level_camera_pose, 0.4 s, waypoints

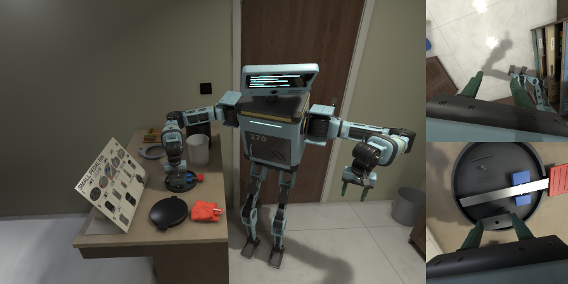R -228 840 1054, 0 100 -2, 99 0 11, 60. L 546 732 788, -1 100 0, -87 -1 50, 60. Base. Camera 1773, -2 50 87, 100 5 0
R443710514500600498599500511060 L637683447499600500413499550060 B500500500

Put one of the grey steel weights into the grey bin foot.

R443715514500600498599500511050
